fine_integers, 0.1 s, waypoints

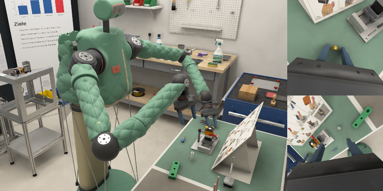R 650 -84 233, 28 5 -96, -46 -87 -17, 71. L 695 283 18, 47 -48 -74, -71 -70 0, 38. Base. Camera 1040 -1224 900, -46 79 -41, 86 51 1
65003,-8400,23304,-29046,7538,-3940,7101,69488,28281,1762,24874,-10474,9582,3785,0,0,0

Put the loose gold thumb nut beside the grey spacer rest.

64967,-8451,23292,-29074,7433,-4032,7101,69414,28357,1875,24874,-10486,9527,3485,-6,-1,-1
